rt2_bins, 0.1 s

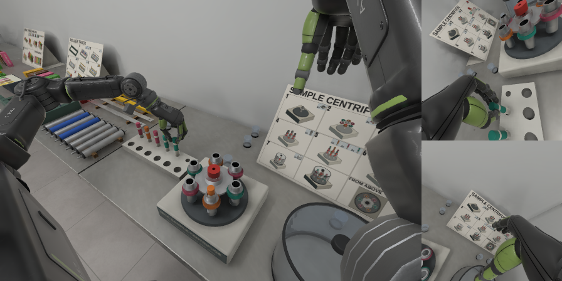R 520 -211 422, 0 0 -100, 100 0 0, 96, tips 15 -12 123, 21 106 124, 4 106 125, -13 107 122, -28 104 102. L 490 179 107, 0 0 -100, -60 80 0, 10, tips 15 -33 124, 24 -56 125, 6 -58 125, -10 -41 58, -21 -40 53. Base. Camera 164 -307 550, 57 54 -62, 67 -74 -3

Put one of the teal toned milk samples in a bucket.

0 128 128 128 128 128 128 0 128 128 128 128 128 128 128 128 128 128 128 128 128 128 128 128 128 134 128 128 128 255 128 128 128 128 128 128 128 128 128 128 127 127 128 128 128 128 128 128
